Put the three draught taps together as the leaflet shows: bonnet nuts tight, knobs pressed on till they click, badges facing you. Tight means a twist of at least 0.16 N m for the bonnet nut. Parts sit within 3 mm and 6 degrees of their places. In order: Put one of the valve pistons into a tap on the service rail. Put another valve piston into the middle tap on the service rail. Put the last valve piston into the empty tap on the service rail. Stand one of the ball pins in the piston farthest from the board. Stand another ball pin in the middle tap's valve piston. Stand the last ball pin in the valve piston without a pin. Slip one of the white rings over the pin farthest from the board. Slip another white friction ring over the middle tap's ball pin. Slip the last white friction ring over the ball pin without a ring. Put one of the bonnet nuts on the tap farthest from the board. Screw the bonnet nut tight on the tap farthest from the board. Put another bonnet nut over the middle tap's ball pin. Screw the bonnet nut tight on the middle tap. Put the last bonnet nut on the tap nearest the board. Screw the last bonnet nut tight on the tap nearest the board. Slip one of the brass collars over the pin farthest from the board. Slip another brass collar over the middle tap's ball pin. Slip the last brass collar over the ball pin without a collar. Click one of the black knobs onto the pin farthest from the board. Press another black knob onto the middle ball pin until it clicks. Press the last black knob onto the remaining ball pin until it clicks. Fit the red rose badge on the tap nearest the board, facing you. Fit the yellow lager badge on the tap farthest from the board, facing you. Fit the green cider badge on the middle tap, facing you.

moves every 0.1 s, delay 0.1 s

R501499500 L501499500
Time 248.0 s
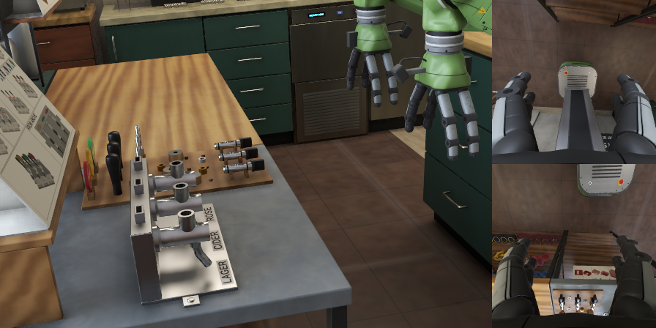C522 R564591571500600500522500402126t518426647i518574647m482574647r482426647e636555570 L578591494500600500478500597126t518574647i518426647m482426647r482574647e649554477

R500497498500500501500 L502499494500498500500
R498494496499499502500 L503498484499495501500
R496491494499498503500 L504496471499491502500
R495490493499498503500 L505494460498487502500
R494489492499497504500e498494500 L505493456498485502500
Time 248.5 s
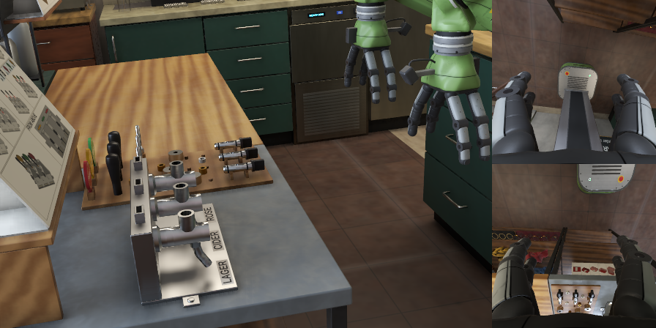C522 R562588569497600499524499403126t518426647i518574647m482574647r482426647e635554570 L579590482498600498465501594126t518574647i518426647m482426647r482574647e652554475

R493488491499496505500 L505494457497483503500
R493487491498496506500 L505494457497482503500
R493487492498496506500 L505495456497483502500
R493487492498495506500 L505493454497483503500
R493488491497495507500e501500500 L505493453496482503500
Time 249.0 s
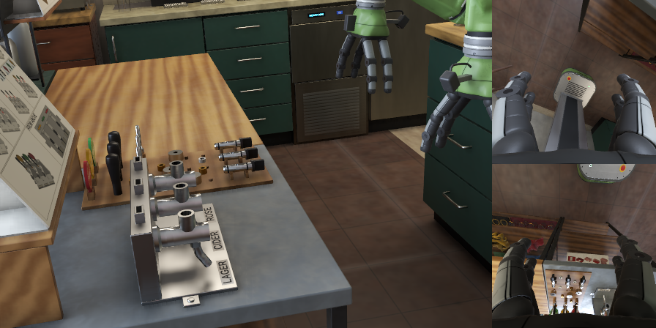C522 R557581564487599495532499405126t518426647i518574647m482574647r482426647e634553570 L582586457494600493437501577126t518574647i518426647m482426647r482574647e656554473

R494488491497495507500 L505494452496482502500
R494487491498495507500 L505493452497482502500
R493487491498496507500 L506493452497482503500
R493487492497496507500 L505493452496482503500
R494488492497496506500 L505493455496484502500
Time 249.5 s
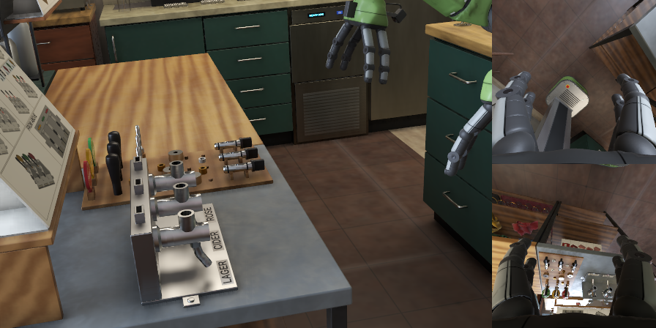C522 R553574559475596488541499409126t518426647i518574647m482574647r482426647e634554570 L585583431493599486414501551126t518574647i518426647m482426647r482574647e652554470

R495491494499497504500 L504494459497485502500
R496494496499498503500 L503495469498488502500
R497494496499498503500 L503496480498492502500
R499495498499498502500 L502498490
L501499497499499500500
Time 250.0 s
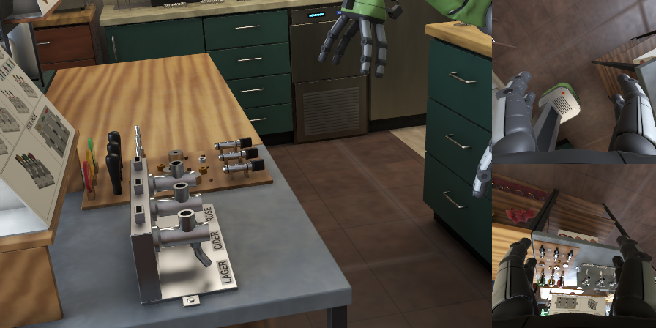C522 R550571556470594485545500411126t518426647i518574647m482574647r482426647e633555570 L587581416493598482406499534126t518574647i518426647m482426647r482574647e648554465

R501499501
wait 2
L501499500
hold
R502499501
hold
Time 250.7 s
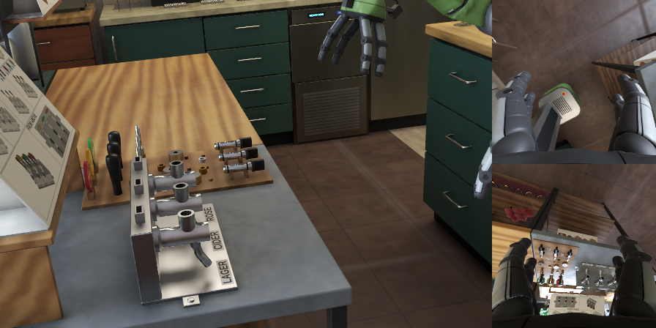C522 R550571556470594484545500411126t518426647i518574647m482574647r482426647e633555570 L587581415493598482406500534126t518574647i518426647m482426647r482574647e648554465

hold
hold
B503500500
B509501499
B519503498
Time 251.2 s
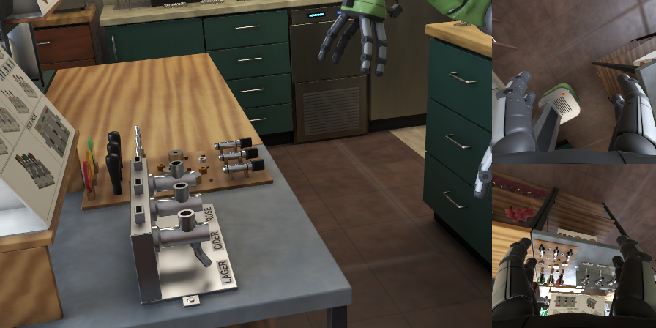C522 R549570556469594484545500411126t518426647i518574647m482574647r482426647e631555569 L586580415493598481406500534126t518574647i518426647m482426647r482574647e646554465

R498501499 B528505497
B536506496
B543506495
B549507495
B552507495
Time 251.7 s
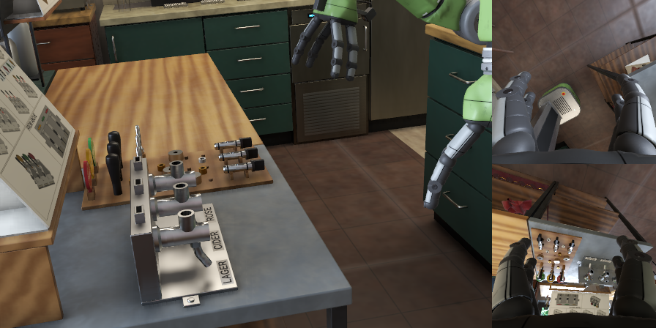C522 R530570550469594485544500410126t518426647i518574647m482574647r482426647e612555562 L564581409493598482407500536126t518574647i518426647m482426647r482574647e626554458

B554508495
B555508494
B554508494
B551507495
B547506495
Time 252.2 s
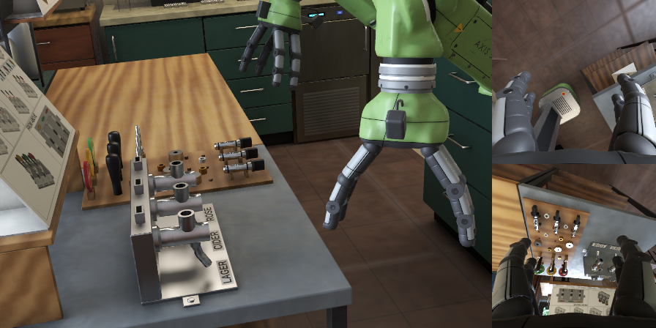C522 R501571542469594486542500409126t518426647i518574647m482574647r482426647e585555553 L533581400493598482407500538126t518574647i518426647m482426647r482574647e596554448

B541506495
B534505496
B526504498
B517503499
B508501499
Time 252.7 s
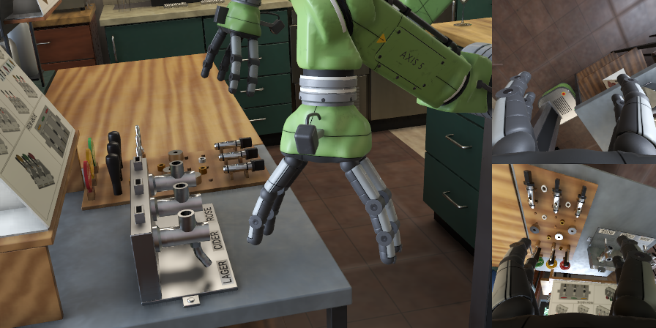C522 R485571538469594486541500409126t518426647i518574647m482574647r482426647e570555548 L515581396493598482408500539126t518574647i518426647m482426647r482574647e580554443

hold
hold
hold
hold
hold
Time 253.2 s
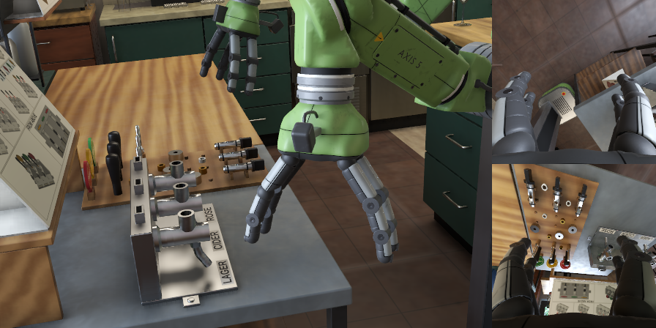C522 R486570538469594486540500409126t518426647i518574647m482574647r482426647e569555548 L516581396492598482408500539126t518574647i518426647m482426647r482574647e579554443

hold
hold
hold
hold
hold
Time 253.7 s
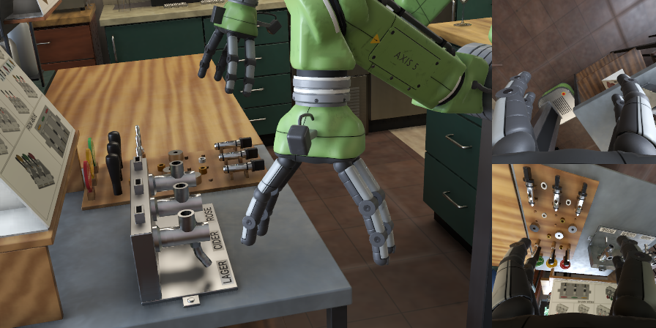C522 R485571538469594486540500409126t518426647i518574647m482574647r482426647e569555548 L515581396492598482408500539126t518574647i518426647m482426647r482574647e579554443

R498500500 B498500500
R495500499 B495500500
R493499499 B492500500
R492498499 B490500500
R491499499 B488500500
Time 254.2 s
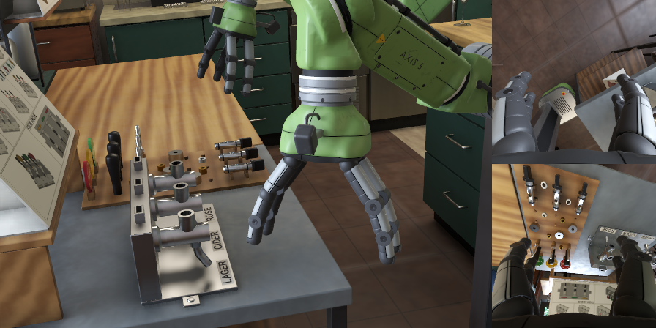C522 R485571538469594486540500409126t518426647i518574647m482574647r482426647e569554548 L518581396492598482408500539126t518574647i518426647m482426647r482574647e582554443

R491499499 B488500500
R492499499 B490500500
R494500499 B494500500
R497501500
hold
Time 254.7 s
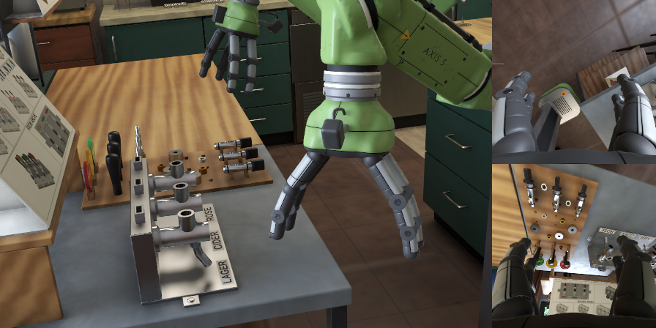C522 R486570538469594486540500409126t518426647i518574647m482574647r482426647e569554549 L523581397492598482408500539126t518574647i518426647m482426647r482574647e586554444

R499500500
hold
hold
hold
hold
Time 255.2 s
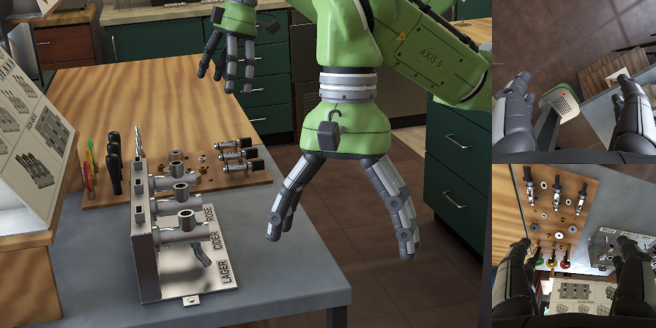C522 R485571538469594486540500409126t518426647i518574647m482574647r482426647e569554549 L522581397492598482408500539126t518574647i518426647m482426647r482574647e586554444

hold
hold
R502494500t500503500i500498500m500498500r500502500
R504490500500501499500t500508500i500492500m500492500r500508500
R508499500501502495500t500512500i500488500m500488500r500512500
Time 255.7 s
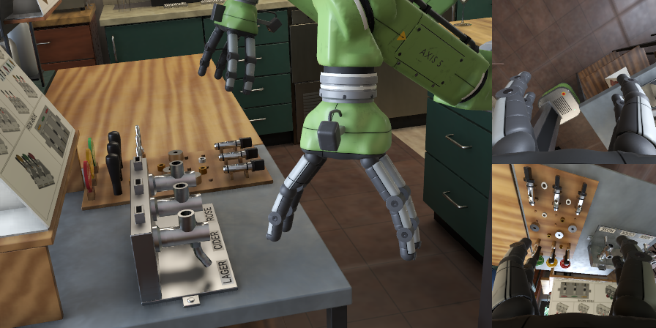C522 R486568538469594486540500408124t518430647i518570647m482570647r482430647e569553549 L522581397492598482408500539126t518574647i518426647m482426647r482574647e586554444

R511512499502504492500t500510500i500489500m500489500r500511500
R512521499503505491500t500507500i500489500m500489500r500511500e506495499 Le500501500
R513525499503505491500t500505500i500489500m500489500r500511500
R514527499503505490500t500505500i500489500m500489500r500511500
R514528498503505490500t500506500i500489500m500489500r500511500
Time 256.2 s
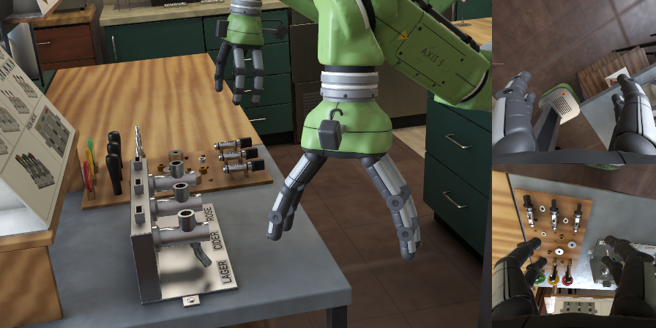C522 R493580538485599493532498405092t518444647i518551647m482551647r482449647e571551548 L522581397492598482408500539126t518574647i518426647m482426647r482574647e586554444

R513527499503505490500t500507500i500489500m500489500r500511500
R514527499503505490500t500508500i500489500m500489500r500511500
R514527499502505491500t500509500i500489500m500489500r500511500
R513527499502505491500t500509500i500488500m500488500r500512500
R512528499503505491500t500509500i500488500m500488500r500512500
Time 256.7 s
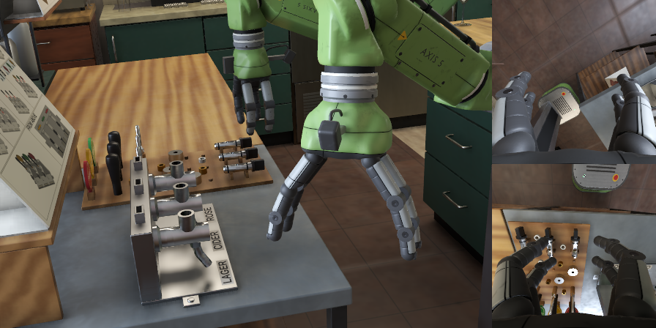C522 R500595537503600500522499402062t518456647i518535647m482535647r482465647e572554548 L522581397492598482408500539126t518574647i518426647m482426647r482574647e586554444

R511527499503504492500t500509500i500487500m500487500r500513500
R507523500501503496500t500512499i500488499m500488499r500512499
R504518500500501499500t500512499i500494499m500494499r500506499
R502509500t500512500i500495500m500495500r500505500
R501503501t500511500
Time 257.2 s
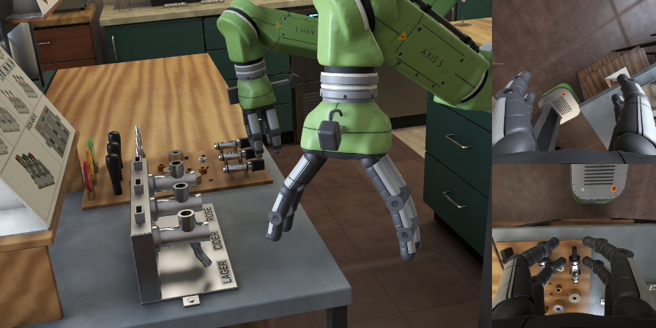C522 R503607537511599502518500402031t518474646i518521646m482521646r482479646e572558548 L522581397492598482408500539126t518574647i518426647m482426647r482574647e586554444

Rt500506498i500488496m500488496r500512496
R501499500t500501500i500499500m500499500r500501500
R501500500t500503500i500496499m500496499r500504499
R501508500t500512496i500486494m500486494r500514494
R501515500t500500501i500502501m500502501r500498501
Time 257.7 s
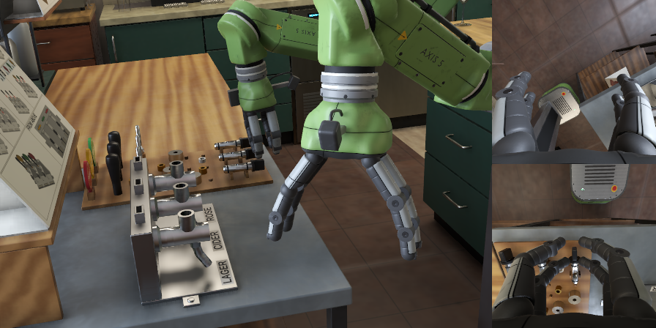C522 R503608537511599502518500402010t518485645i518511644m482511644r482489644e572559548 L522581397492598482408500539126t518574647i518426647m482426647r482574647e586554444

R501516500t500497502i500508503m500508503r500492503
R502513500i500511504
R501507500m500505501r500495501
hold
hold
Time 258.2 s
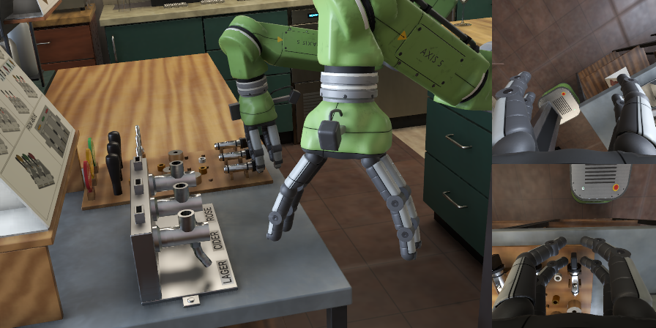C522 R503614537511599502518500402021t518482647i518518647m482518647r482482647e572561548 L522581397492598482408500539126t518574647i518426647m482426647r482574647e586554444

Rt500504500i500497500m500497500r500503500
Rt500506500i500495500m500495500r500505500
Rt500506500i500494500m500495500r500505500
Rt500506500i500494500m500495500r500505500
Rt500506500i500494500m500495500r500505500
Rt500506500i500494500m500495500r500505500
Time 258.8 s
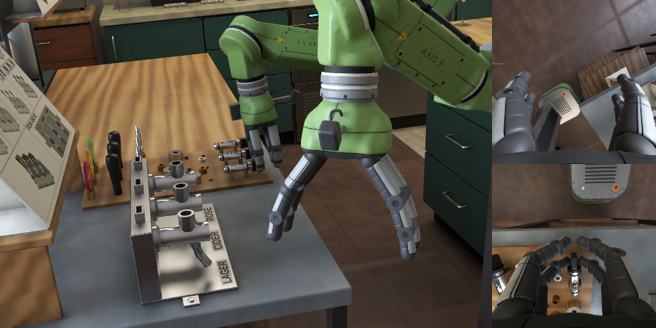C522 R503614537511599502518500402004t518491647i518511647m482512647r482488647e572561548 L522581397492598482408500539126t518574647i518426647m482426647r482574647e586554444

Rt500505500i500494500m500499500r500501500
Rt500503499i500495498m500494498r500506498
Rt500511493i500483490m500481490r500519490
Rt500521486i500470479m500467480r500533480
Rt500528480i500462470m500459470r500541470
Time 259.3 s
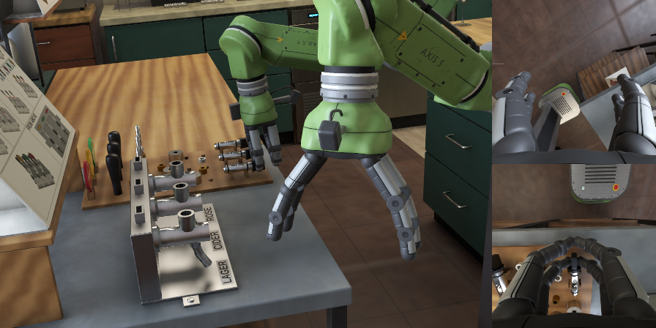C522 R503614537511599502518500402000t518495646i518506646m482510646r482490646e572561548 L522581397492598482408500539126t518574647i518426647m482426647r482574647e586554444

Rt500527482i500463472
Rm500460471r500540471
R501498500
R501489500
R502479498
R503474486
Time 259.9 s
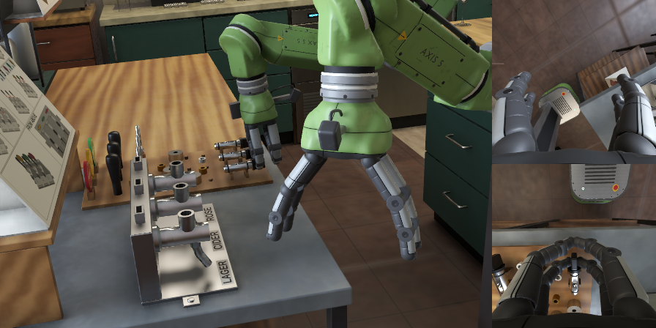C522 R504611537511599502518500402000t518496645i518505645m482510646r482490646e572559548 L522581397492598482408500539126t518574647i518426647m482426647r482574647e586554444

R504476471
R505485458500500501500
R506494450
R507498447499500501500
R507499447
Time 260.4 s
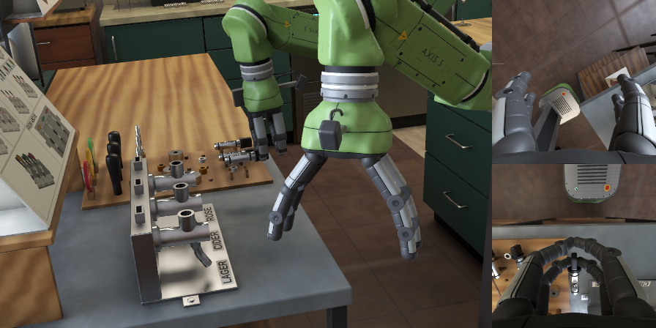C522 R506603516509600503518501402000t518496645i518505645m482510646r482490646e569558543 L522581397492598482408500539126t518574647i518426647m482426647r482574647e586554444

R507498447
R507498447498500501500
R507498447
R507498447
R506498447499500501500
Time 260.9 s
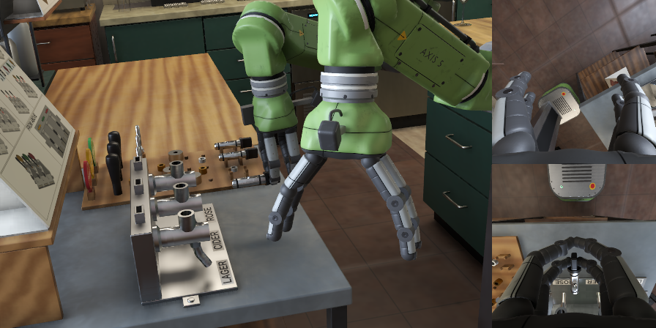C522 R510602487508600502518500402000t518496645i518505645m482509646r482490646e562559532 L522581397492598482408500539126t518574647i518426647m482426647r482574647e586554444

R506498447498500502500
R506498447
R505498448
R495498455
R484497465498501501500
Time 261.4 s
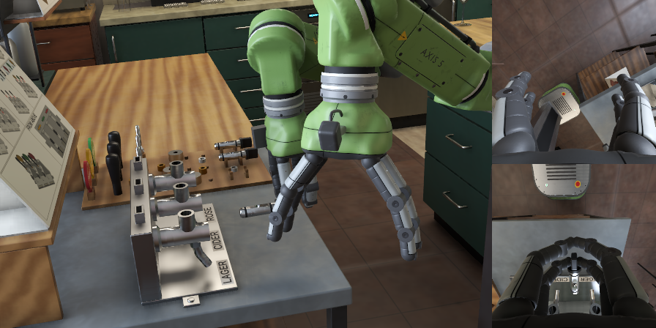C522 R513602458507600502518500402000t518496645i518505645m482510646r482490646e555555514 L522581397492598482408500539126t518574647i518426647m482426647r482574647e586554444

R480497480
R482499493
R490499500499500501500
hold
hold
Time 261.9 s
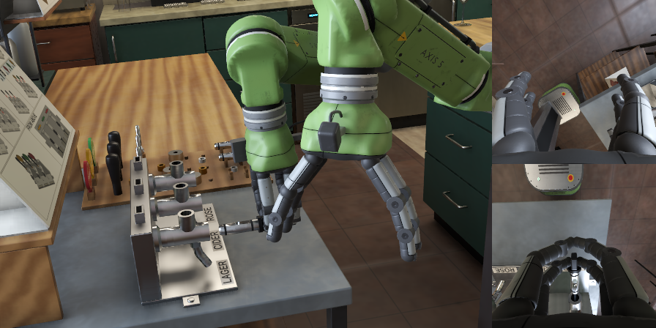C522 R506602449506600501517500401000t518496645i518505645m482509646r482490646e550551509 L522581397492598482408500539126t518574647i518426647m482426647r482574647e586554444

R501499501
hold
Re499505498
R497499500500499501500
R492498500499499502500
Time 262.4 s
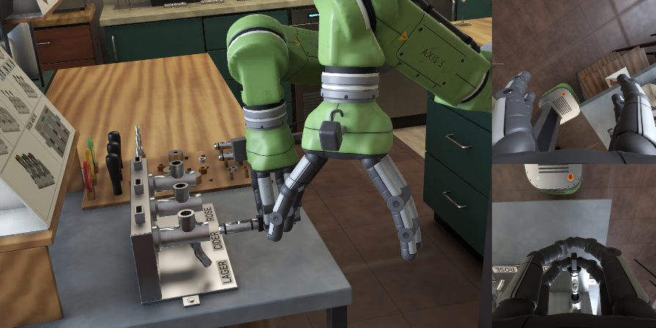C522 R506602449506600500517499402000t518496645i518505645m482509646r482490646e549553508 L522581397492598482408500539126t518574647i518426647m482426647r482574647e586555444

R490498500
R492500500500500501500
R493499500
R493498500
R496498500
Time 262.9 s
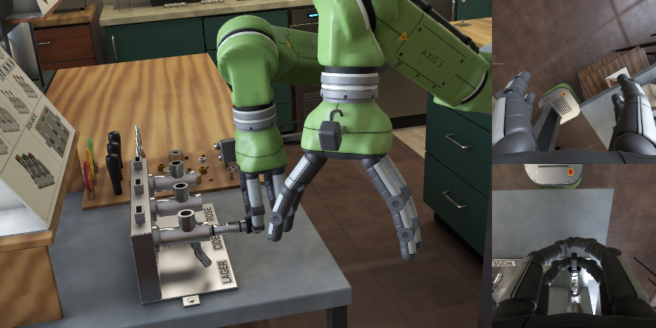C522 R500602449504600500518499402000t518496645i518505645m482509646r482490646e547550507 L522581397492598482408500539126t518574647i518426647m482426647r482574647e586554444

R499499501
hold
hold
hold
hold
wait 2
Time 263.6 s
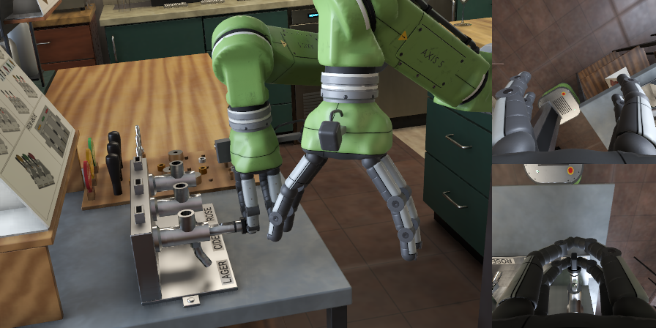C522 R500602448504600500518499402000t518496645i518505645m482509646r482490646e546550507 L522581397492598482408500539126t518574647i518426647m482426647r482574647e586554444

R501498502
hold
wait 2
R499499501
R493499500
R485499499
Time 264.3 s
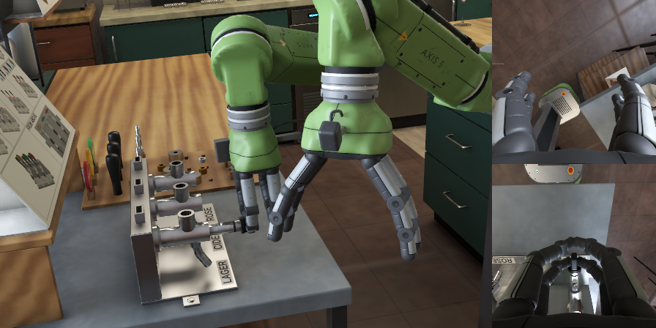C522 R498602448504600500518499402000t518496645i518505645m482509646r482490646e546550506 L522581397492598482408500539126t518574647i518426647m482426647r482574647e586554444

R480499497
R478499497
R482498498
R488498499t500526483i500464473m500461472r500540472
R495498501t500517489i500473482m500470481r500530481
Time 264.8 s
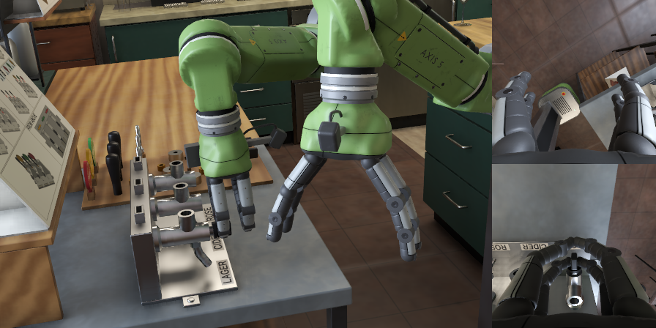C522 R488602446505600500518499402000t518496645i518505645m482509646r482490646e538543503 L522581397492598482408500539126t518574647i518426647m482426647r482574647e586554444

R500498502t500500498i500495496m500491495r500510495
Rt500487501i500511501m500507500r500493500
Rt500487502i500513502m500509501r500491501
Rt500490502m500509501r500491501
Ri500506501m500505501r500495501
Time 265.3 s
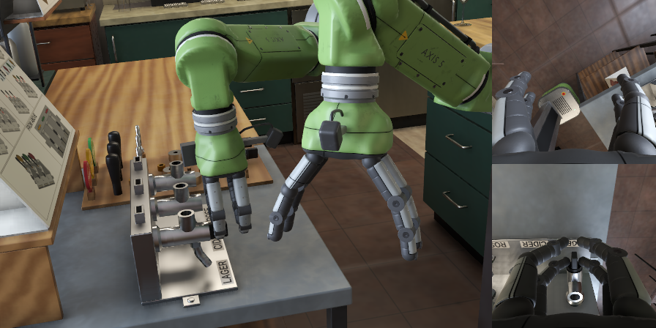C522 R488601446504600500518499402015t518484646i518514646m482516646r482484646e538543503 L522581397492598482408500539126t518574647i518426647m482426647r482574647e586554444

Rm500501500r500499500
hold
hold
R508492502
R516484505
R521480514
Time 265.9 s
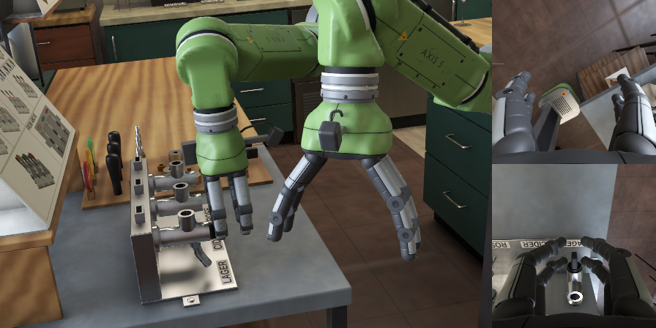C522 R490599447504600500518499402021t518481647i518518646m482519647r482481647e541545504 L522581397492598482408500539126t518574647i518426647m482426647r482574647e586554444

R523481525
R517489539
R509497549501500498500
R504502553
R503504554501500498500
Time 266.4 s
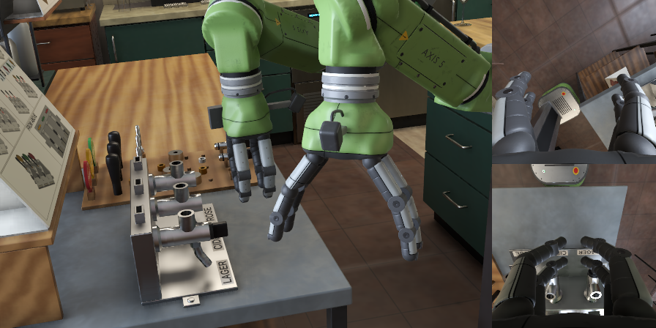C522 R497593465504600499518498402021t518481647i518518646m482519647r482481647e549553519 L522581397492598482408500539126t518574647i518426647m482426647r482574647e586554444

R503504554
R504503554502500498500
R504503554
R504503554
R503504554501500499500
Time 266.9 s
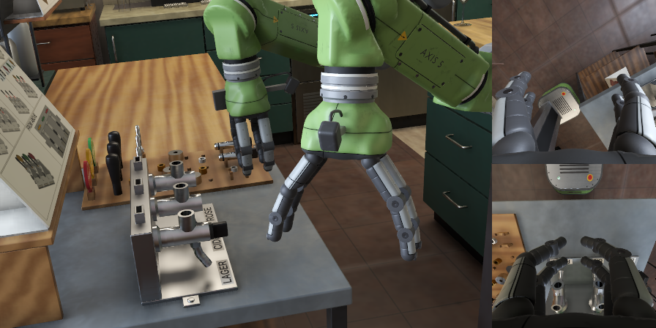C522 R498595494506600500518499402021t518481647i518518646m482519647r482481647e558556535 L522581397492598482408500539126t518574647i518426647m482426647r482574647e586554444

R503504554501500498500
R504504554
R504503554502500499500
R504503554502500499500
R504503553
